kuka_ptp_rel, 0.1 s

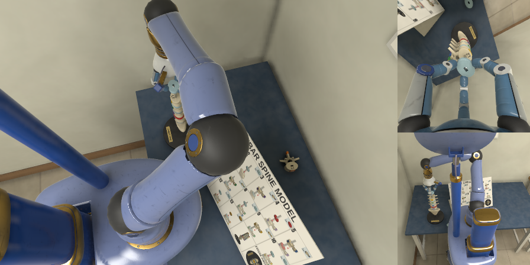R joints 9 37 97 109 -38 79 -22, 235 329 338, 0 0 -100, -51 86 0, 33, tips 0 -23 146, 23 13 146, -21 13 146. Torso joints 511. Base. Camera 208 -142 1001, 8 41 -91, 97 -25 -3

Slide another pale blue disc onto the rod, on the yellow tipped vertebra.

PTP_REL {A1 -0.42, A2 0.24, A3 -1.01, A4 1.04, A5 -0.57, A6 -1.32, A7 0.36}
GRIP(18.4)
SET_index({index_x 0.0, index_y 0.0, index_z 1.0})
SET_middle({middle_x -1.0, middle_y 1.0, middle_z 0.0})
